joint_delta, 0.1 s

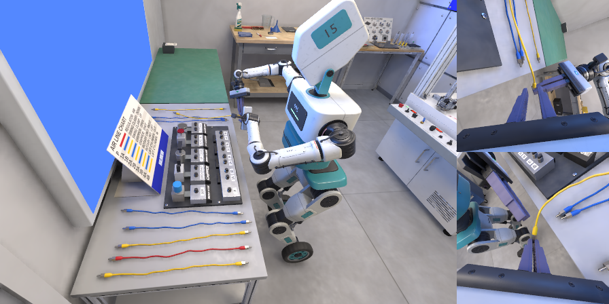R joints 108 99 -118 99 -57 85 -52, 301 -407 18, -7 61 -79, 73 -51 -46, 4. L joints 66 -6 -89 92 -128 34 100, 320 -336 51, 3 -87 -49, -8 -49 87, 26. Torso joints 269. Base. Camera 587 862 816, -13 -75 -65, -99 12 6

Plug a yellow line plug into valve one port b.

R500500500500500500500496 L500500500500500500500506 B500500500
